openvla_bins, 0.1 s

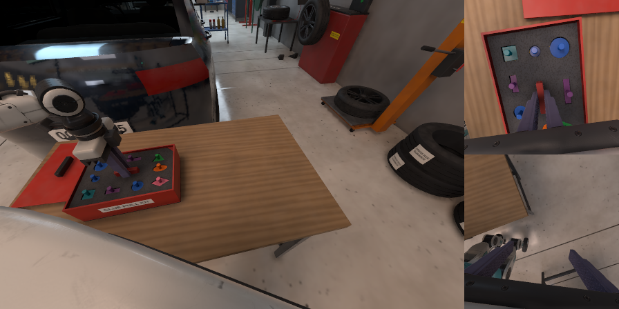R 442 72 183, 0 65 76, 96 22 -19, 128. L -345 54 515, 0 65 76, -22 -74 64, 13. Base. Head 17 49. Camera 519, 0 -65 -76

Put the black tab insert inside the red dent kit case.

128 128 128 128 128 128 255 128 131 132 128 128 128 0 128 128 128 128 128
